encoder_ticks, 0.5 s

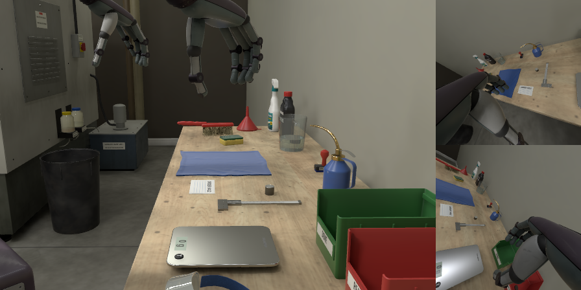R joints 15 -23 -1 106 -3 45 -23, 427 -450 361, 19 0 -98, 98 -2 19, 66, tips 15 3 140, 21 84 141, 4 84 141, -12 85 136, -27 85 121. L joints -23 18 28 78 131 -76 -130, 485 -65 387, 0 0 -100, -100 0 0, 114, tips 15 24 137, 21 -109 141, 4 -109 141, -13 -110 136, -28 -111 118. Torso joints 535. Camera -44 -901 411, 70 68 -23, 69 -72 0
2216,1786,2038,3257,2013,2564,1790,66,15,3,140,21,84,141,4,84,141,-12,85,136,-27,85,121,1790,2250,2362,2941,3538,1178,566,114,15,24,137,21,-109,141,4,-109,141,-13,-110,136,-28,-111,118,535

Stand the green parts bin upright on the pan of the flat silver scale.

2153,1893,1897,3399,2157,2074,1661,38,15,15,140,21,67,141,4,67,141,-13,67,136,-27,70,121,1790,2250,2362,2941,3538,1178,566,114,15,24,137,21,-109,141,4,-109,141,-13,-110,136,-28,-111,118,535
